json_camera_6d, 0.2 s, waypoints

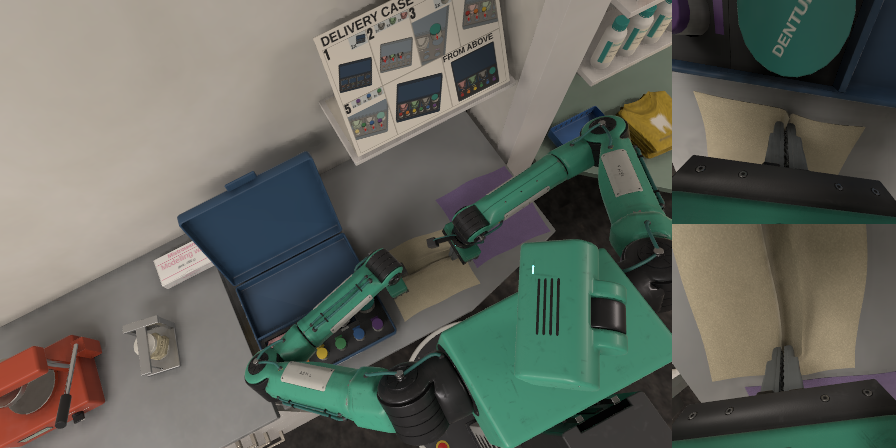R 338 88 1383, 2 43 90, -43 -81 39, 2. L 171 169 1376, 26 30 92, -43 -82 39, 2. Base. Camera 1365, -14 -37 -92
{"right": {"position": [0.338, 0.088, 1.383], "rotation": [-0.902, 0.396, -0.171, -0.431, -0.812, 0.393], "gripper": 0.002}, "left": {"position": [0.171, 0.169, 1.376], "rotation": [-0.866, 0.493, 0.083, -0.428, -0.817, 0.388], "gripper": 0.002}, "base": [0.000, 0.000, 0.000]}

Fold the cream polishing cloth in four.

{"right": {"position": [0.338, 0.088, 1.384], "rotation": [-0.902, 0.395, -0.172, -0.431, -0.813, 0.393], "gripper": 0.000}, "left": {"position": [0.172, 0.170, 1.379], "rotation": [-0.865, 0.495, 0.081, -0.429, -0.814, 0.391], "gripper": 0.000}, "base": [0.000, 0.000, 0.000]}
